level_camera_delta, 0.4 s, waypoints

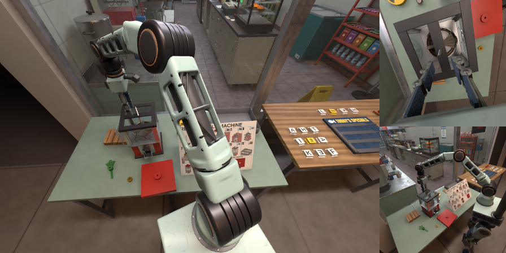R -301 485 546, 0 100 0, 19 0 -98, 44. Base. Camera 823, 0 75 66, 100 0 0

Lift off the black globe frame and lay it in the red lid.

R499540500500500500500 B500500500
